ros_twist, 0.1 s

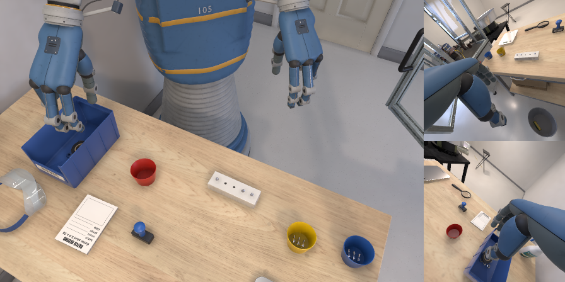R 574 -469 1095, 1 0 -100, 85 -53 0, 75, tips 27 24 198, 42 125 200, 11 125 200, -18 65 107. L 576 132 1023, 0 0 -100, -100 0 0, 125, tips 26 1 198, 41 -150 200, 11 -151 199, -18 -65 106. Camera 1269 -324 1761, -59 18 -79, 30 95 0

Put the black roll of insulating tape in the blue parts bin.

finished: true
